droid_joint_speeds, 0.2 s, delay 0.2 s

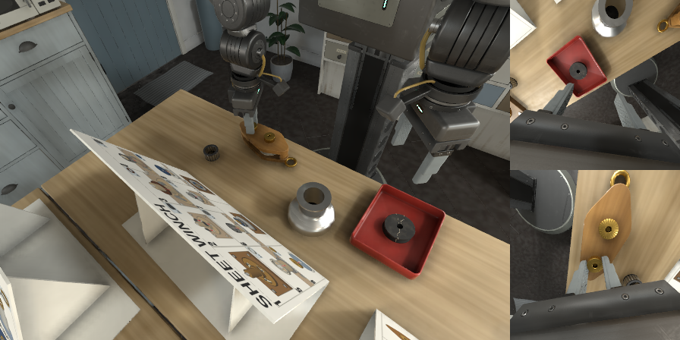R joints 107 4 -116 107 -62 9 68, 454 -45 57, 1 0 -100, 83 56 0, 26. L joints 129 48 -121 131 -73 19 131, 410 319 173, 0 -1 -100, -61 -79 1, 76. Torso joints 723. Base. Camera 795 387 546, -39 -50 -78, -73 68 -8

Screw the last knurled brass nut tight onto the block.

[-0.06, -0.01, 0.07, -0.02, -0.11, -0.04, 1.45, 1.00, -0.01, 0.00, -0.01, 0.00, 0.01, -0.02, 0.00, 0.31, 0.005, 0.000, 0.000, 0.00]
